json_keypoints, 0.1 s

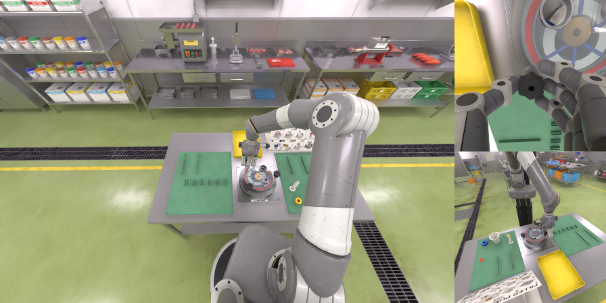R 536 288 137, 0 0 -100, -95 -32 1, 31, tips 0 -27 176, 30 19 177, 0 28 179, -30 19 177. Base. Camera 8 188 911, 55 25 -80, 41 -91 0
{"arm": {"points": [536.6, 288.6, 257.3, 560.3, 296.5, 137.1, 511.7, 280.0, 137.4], "thumb": [0.0, -26.8, 175.9], "index": [30.3, 18.7, 176.7], "middle": [0.0, 27.8, 178.8], "ring": [-30.3, 19.0, 176.7]}, "base": [0.0, 0.0, 0.000]}

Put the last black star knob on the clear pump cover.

{"arm": {"points": [535.4, 289.6, 255.3, 552.3, 295.7, 135.2, 517.6, 283.8, 135.3], "thumb": [0.0, -19.2, 173.9], "index": [30.3, 18.6, 176.8], "middle": [0.0, 16.3, 175.8], "ring": [-30.3, 19.7, 176.8]}}
